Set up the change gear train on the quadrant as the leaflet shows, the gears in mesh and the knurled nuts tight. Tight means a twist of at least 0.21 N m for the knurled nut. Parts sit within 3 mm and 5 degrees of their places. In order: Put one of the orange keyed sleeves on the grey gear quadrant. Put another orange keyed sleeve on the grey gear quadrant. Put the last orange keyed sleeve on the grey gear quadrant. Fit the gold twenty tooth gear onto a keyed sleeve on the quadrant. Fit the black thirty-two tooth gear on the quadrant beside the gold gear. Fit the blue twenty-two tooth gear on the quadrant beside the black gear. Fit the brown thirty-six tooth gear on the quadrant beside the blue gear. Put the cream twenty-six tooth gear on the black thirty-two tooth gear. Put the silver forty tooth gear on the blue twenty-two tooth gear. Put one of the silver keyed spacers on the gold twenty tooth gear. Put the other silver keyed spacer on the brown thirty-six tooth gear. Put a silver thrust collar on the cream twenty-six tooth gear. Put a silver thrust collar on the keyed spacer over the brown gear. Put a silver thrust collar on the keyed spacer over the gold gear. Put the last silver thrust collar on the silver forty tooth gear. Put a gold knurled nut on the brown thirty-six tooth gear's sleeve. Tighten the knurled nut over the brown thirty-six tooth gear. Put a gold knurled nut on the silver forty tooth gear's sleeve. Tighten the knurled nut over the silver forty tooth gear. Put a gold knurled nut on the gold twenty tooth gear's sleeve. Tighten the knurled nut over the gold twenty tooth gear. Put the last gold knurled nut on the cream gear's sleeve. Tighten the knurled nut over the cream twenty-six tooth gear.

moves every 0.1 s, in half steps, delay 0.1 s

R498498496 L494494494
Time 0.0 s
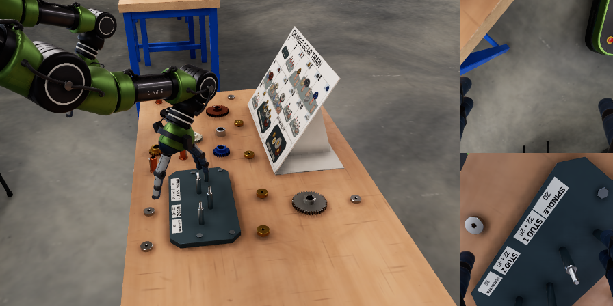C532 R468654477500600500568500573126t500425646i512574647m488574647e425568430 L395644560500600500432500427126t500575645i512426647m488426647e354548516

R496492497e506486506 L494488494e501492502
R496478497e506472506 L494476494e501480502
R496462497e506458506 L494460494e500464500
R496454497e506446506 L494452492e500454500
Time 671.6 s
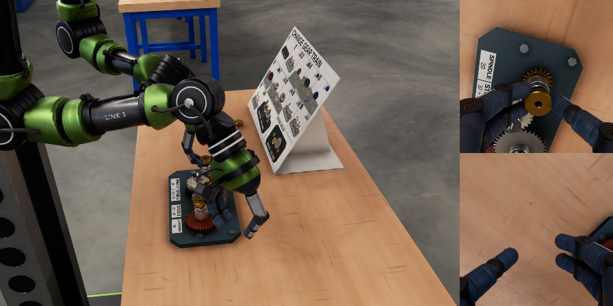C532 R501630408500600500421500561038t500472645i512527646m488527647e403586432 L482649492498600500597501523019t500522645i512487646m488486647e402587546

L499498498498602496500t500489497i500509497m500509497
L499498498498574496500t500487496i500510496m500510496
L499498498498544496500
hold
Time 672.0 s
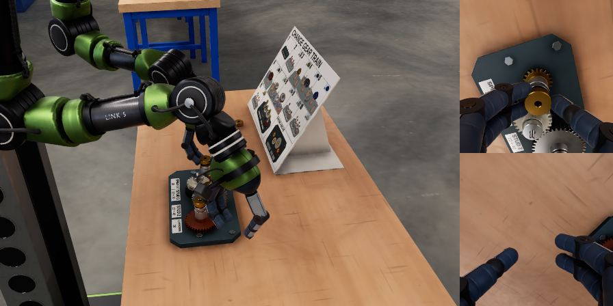C532 R501630408500600500421500561038t500472645i512527646m488527647e403586432 L482649492499600501595501469019t500522645i512487647m488486647e397586548

Li500511496
hold
hold
Lt500491497i500508497m500508497
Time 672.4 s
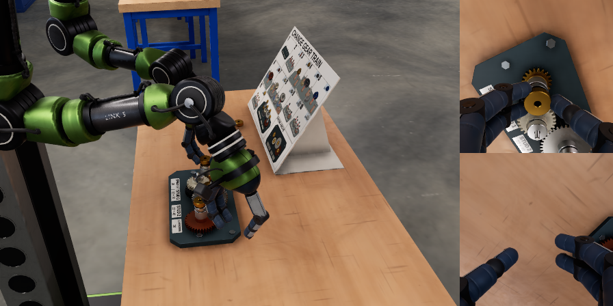C532 R501630408500600500421500561038t500472645i512527646m488527647e403586432 L483649492500600500592500461019t500522645i512486647m488485647e396586548

Lt500497499i500503499m500503499
Lt500501500i500499500m500499500
Lt500502500i500498500m500498500
Lt500503500i500497500m500497500
Lt500504500i500496500m500496500
Lt500504500i500491499m500492499
Lt500501500i500491499
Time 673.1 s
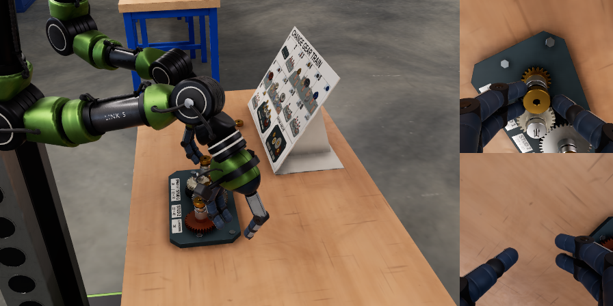C532 R501630408500600500421500561038t500472645i512527646m488527647e403586432 L483649491500600500592500461028t500526645i512481647m488481647e396586548

Li500494500m500496500
Li500498500
L498500501500492500500t500499500
L496500502500460500500i500501500
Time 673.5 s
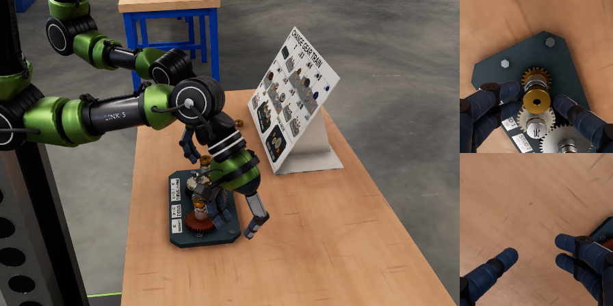C532 R501630408500600500421500561038t500472645i512527646m488527647e403586432 L483649491500600500592500462034t500526645i512474646m488475647e396586548

L497500499500424500500
L497498499500394500500
L501498497502378499500
L504498498501372497500
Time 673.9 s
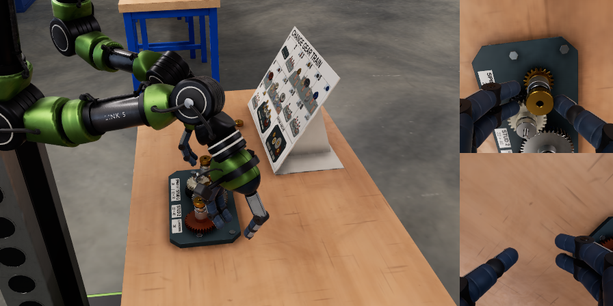C532 R501630408500600500421500561038t500472645i512527646m488527647e403586432 L482649492499600500600501500033t500526645i512475646m488476647e398587548

L504498498501370497500
L502498499501370497500
L500496500502370499500
L500496500502370499500
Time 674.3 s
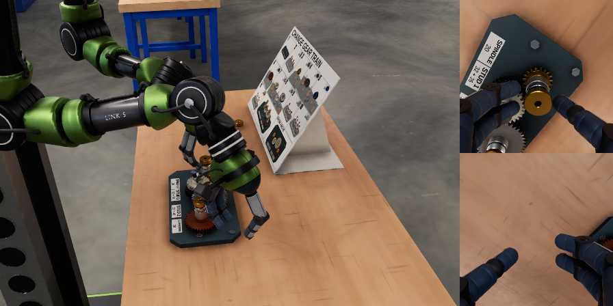C532 R501630408500600500421500561038t500472645i512527646m488527647e403586432 L482649492500600499576501565033t500526645i512475646m488476647e406588542

L500496500503376501500
L498498501503410501500
L498498501501448502500
hold
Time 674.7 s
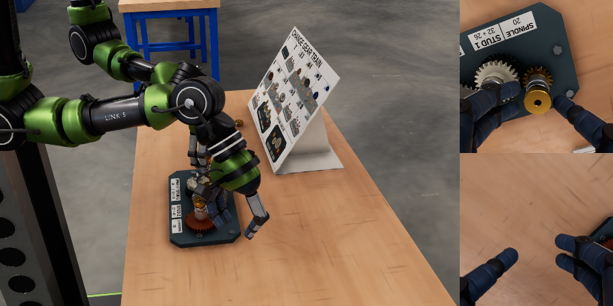C532 R501630408500600500421500561038t500472645i512527646m488527647e403586432 L483649492500600500525500597033t500526645i512475646m488476647e414587534

hold
hold
hold
Lt500497500i500504500m500505500
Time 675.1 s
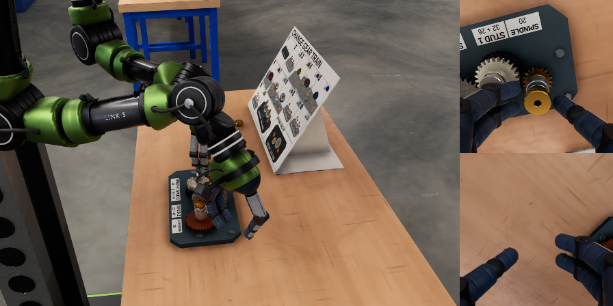C532 R501630408500600500421500561038t500472645i512527646m488527647e403586432 L482649492500600500520500598033t500526645i512475646m488476647e416587533

Lt500496500i500505500
Lt500496500m500506500
Lt500496500i500505500m500506500
Lt500501500i500505500m500506500
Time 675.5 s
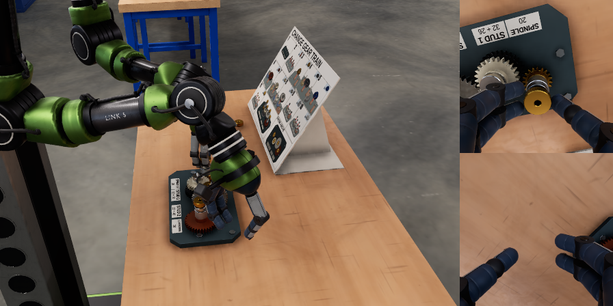C532 R501630408500600500421500561038t500472645i512527646m488527647e403586432 L483649492500600500520500598026t500523645i512480646m488481647e416587533

Li500505500m500506500
Li500505500m500501500
Li500505500
L499500503500506500500t500498500i500501500m500503499
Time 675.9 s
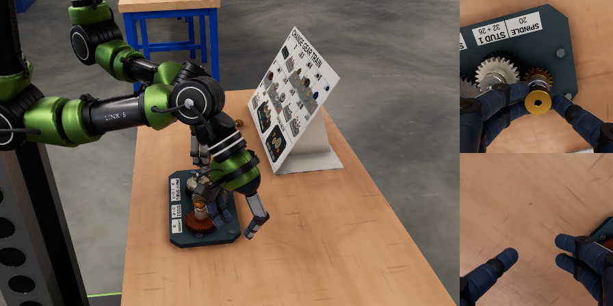C532 R501630408500600500421500561038t500472645i512527646m488527647e403586432 L482649492500600500520501598023t500524645i512484647m488484647e416587533

L499500503500532500500t500495499i500503499m500506498
L499500503500564500500t500492498i500505498m500508498
L497500504500588500500i500506497
L499500503499602498500t500492497i500508497m500508497
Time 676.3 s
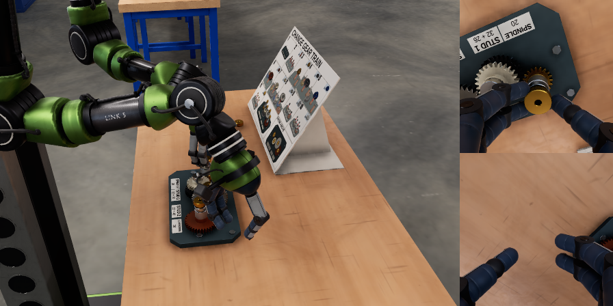C532 R501630408500600500421500561038t500472645i512527646m488527647e403586432 L483649492499600500539501592020t500522645i512485647m488486647e414587534

L496500502501606497500t500491497i500508497m500508497
L496500502501608497500t500490497i500509497m500509497
L498498501501608497500t500489496i500510496m500510496
L498498501499608498500
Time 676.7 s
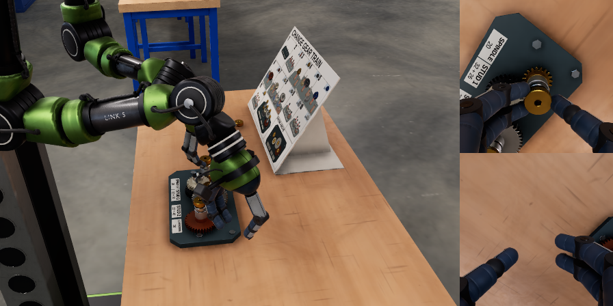C532 R501630408500600500421500561038t500472645i512527646m488527647e403586432 L483649492499600500583501556019t500522645i512485646m488486647e407588541

L498498501499608498500
L498498501499606498500
L498498501499606498500t500493498i500507498m500507498
L498498501498602496500
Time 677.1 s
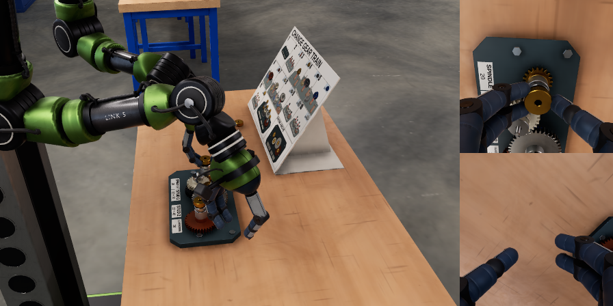C532 R501630408500600500421500561038t500472645i512527646m488527647e403586432 L482649492498600501600502501019t500522645i512485646m488487646e400587547

L500498500498574496500t500492498
L500498500498542496500t500493498m500506498
L500498500
hold
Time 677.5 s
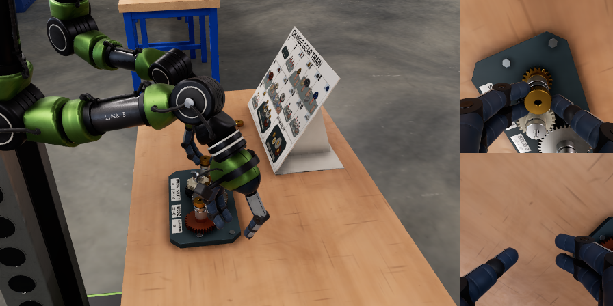C532 R501630408500600500421500561038t500472645i512527646m488527647e403586432 L482649492500600500593500463019t500522645i512485646m488486647e396586548

Lt500491498i500508497m500508497
Lt500490497i500509496
Lt500492497i500507497m500507497
Lt500498499i500503499m500502499
Lt500501500i500499500m500499500
Lt500503500i500498500m500498500
Lt500504500i500497500m500497500
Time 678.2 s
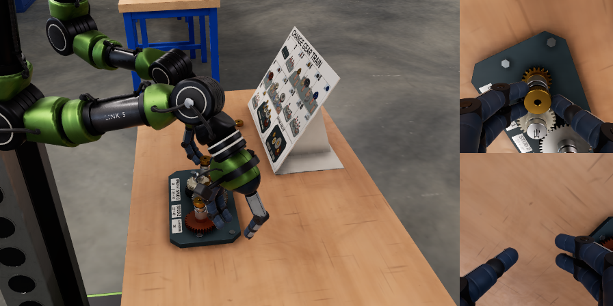C532 R501630408500600500421500561038t500472645i512527646m488527647e403586432 L482649492500600500593500462022t500523645i512483647m488485647e396586548

Lt500505500i500496500m500496500
Lt500502500
Lt500498500i500496500m500496500
L498500501500494500500i500496500m500494500
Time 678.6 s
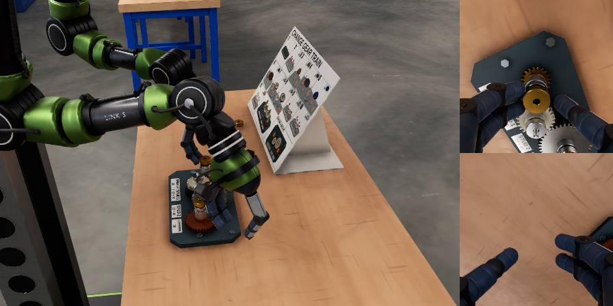C532 R501630408500600500421500561038t500472645i512527646m488527647e403586432 L483649491500600500593500462030t500527645i512479647m488481647e396586548

L496500502500462500500t500499501
L496500500501424502500
L497498499500394500500i500499500
L502496499502378499500
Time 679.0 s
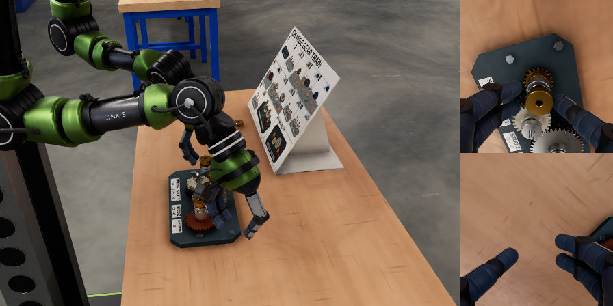C532 R501630408500600500421500561038t500472645i512527646m488527647e403586432 L482649492499600500599501484033t500526646i512476647m488476647e397586548

L504496498501372497500
L504498498501370497500
L502498499501370497500
L501498502502370499500
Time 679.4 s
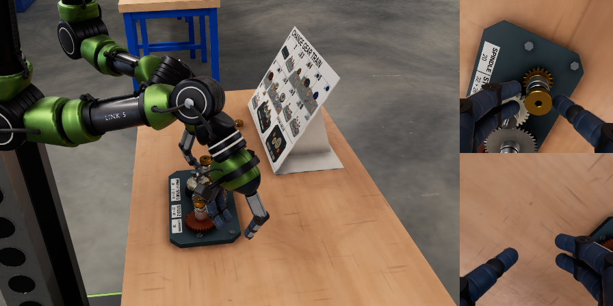C532 R501630408500600500421500561038t500472645i512527646m488527647e403586432 L482649492499600499586501551033t500526646i512476647m488476647e404587544

L501498502502370499500
L498498501503378501500
L498498501503410501500
hold
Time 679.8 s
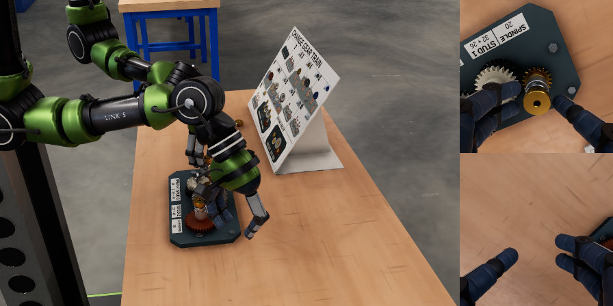C532 R501630408500600500421500561038t500472645i512527646m488527647e403586432 L483649492500600499535501594033t500526646i512476647m488475647e412588536

hold
hold
hold
L498498501
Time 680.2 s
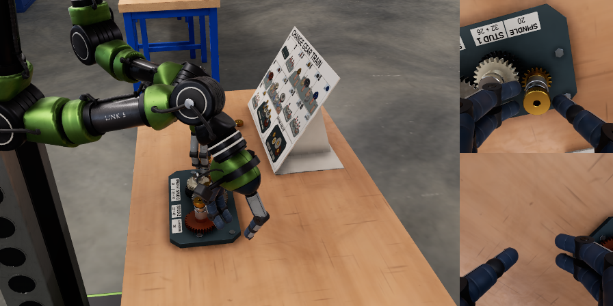C532 R501630408500600500421500561038t500472645i512527646m488527647e403586432 L482649492500600500520500598033t500526646i512476647m488475647e415587533

Lt500495500i500504500m500505500
Lt500494500i500505500m500506500
Li500505500m500506500
Lt500499500i500505500m500506500
Li500505500m500506500
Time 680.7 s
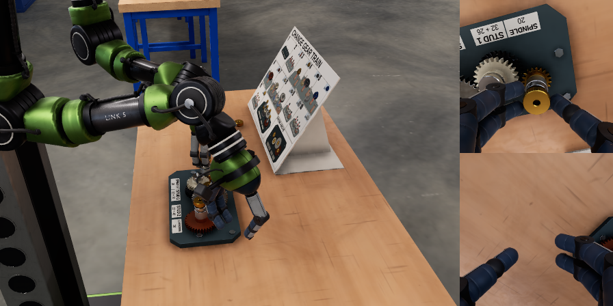C532 R501630408500600500421500561038t500472645i512527646m488527647e403586432 L483649492500600500520500598025t500522646i512480647m488480647e416587533

Li500505500m500506500
L498500501500504500500i500505500m500501499
L498500501500532500500t500495498i500502499m500504498
L499500503500564500500t500490497i500505498m500507497
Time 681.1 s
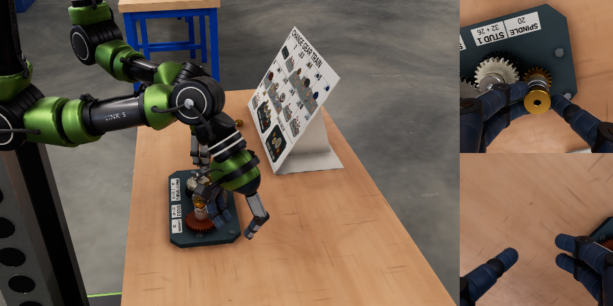C532 R501630408500600500421500561038t500472645i512527646m488527647e403586432 L483649492500600500522500598022t500523646i512484647m488484647e416587533

L497500504500588500500t500488496i500506497m500508497
L496498502499600498500
L496498502499606498500t500490497i500507498
L496498502499608498500t500490496i500508497m500509497
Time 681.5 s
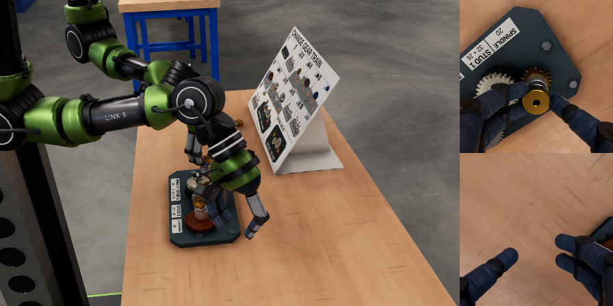C532 R501630408500600500421500561038t500472645i512527646m488527647e403586432 L483649492499600500562501578019t500520645i512484647m488485647e411588537

L496498502499608498500t500488496i500509497m500510497
L496498502499608498500t500487495i500510496m500511496
L496496502499608498500
L496496502499608498500
